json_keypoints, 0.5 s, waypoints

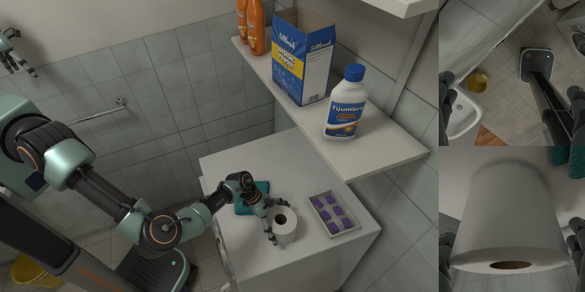R 346 -698 70, 6 -57 -82, 100 10 0, 126, tips 0 -75 145, 12 74 146, -12 74 146. L 314 326 547, 0 0 -100, 0 -100 0, 126, tips 0 75 145, 12 -74 147, -12 -74 147. Camera -61 -830 954, 54 42 -73, 47 -87 -16
{"right": {"points": [339.4, -629.8, 168.4, 273.3, -705.7, 70.4, 418.7, -691.3, 70.1], "thumb": [0.0, -75.3, 145.4], "index": [11.5, 73.9, 146.5], "middle": [-11.5, 73.9, 146.4]}, "left": {"points": [314.4, 325.4, 667.3, 314.1, 252.5, 547.3, 314.2, 398.6, 547.4], "thumb": [0.0, 75.1, 145.4], "index": [11.5, -74.1, 146.5], "middle": [-11.5, -74.1, 146.5]}}

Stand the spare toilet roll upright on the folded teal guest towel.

{"right": {"points": [339.5, -629.8, 168.3, 286.7, -704.4, 70.3, 405.5, -692.6, 70.0], "thumb": [0.0, -61.4, 146.3], "index": [11.5, 57.6, 146.9], "middle": [-11.5, 57.3, 146.9]}, "left": {"points": [314.2, 325.5, 667.4, 314.1, 252.5, 547.3, 314.1, 398.6, 547.4]}}
